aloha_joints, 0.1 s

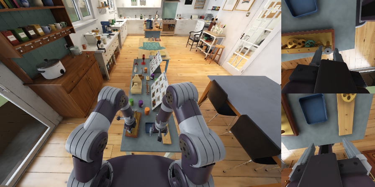R joints -12 21 32 120 0 6 12, 325 -131 133, 0 0 -100, 0 -100 0, 94. L joints -19 28 36 101 0 14 -96, 378 82 108, 0 0 -100, -91 42 0, 38. Torso joints 805. Base. Camera 25 0 865, 72 0 -70, 0 -100 0
[-0.325, 0.492, 0.632, 1.768, 0.006, 0.247, -1.682, 0.41, -0.217, 0.374, 0.559, 2.101, 0.002, 0.109, 0.215, 1.00, 0.805, 0.000, 0.000, 0.000]

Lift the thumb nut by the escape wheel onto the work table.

[-0.325, 0.495, 0.633, 1.765, 0.006, 0.249, -1.996, 0.41, -0.217, 0.374, 0.559, 2.101, 0.002, 0.109, 0.215, 1.00, 0.805, 0.000, 0.000, 0.000]
